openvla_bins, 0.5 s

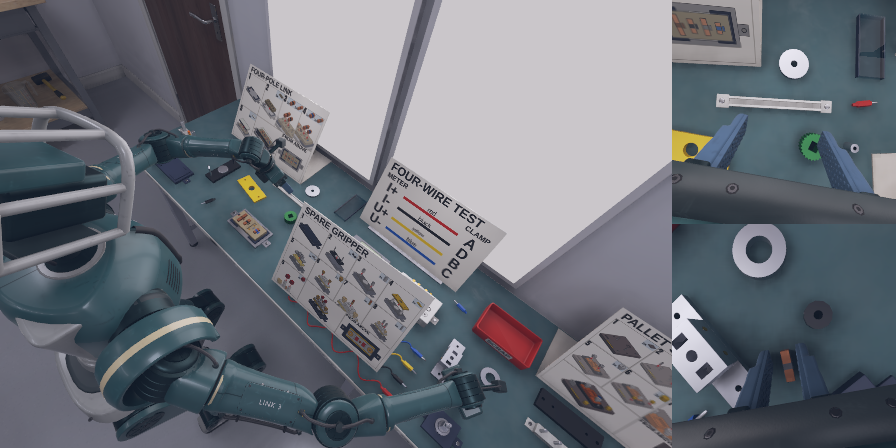R 330 457 862, 23 47 85, 32 79 -53, 26. L -185 -143 1099, 27 33 90, 61 67 -43, 77. Base. Camera 953, 9 -58 -81

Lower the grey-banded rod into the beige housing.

128 128 128 128 128 128 1 128 128 128 128 128 128 179 128 128 128
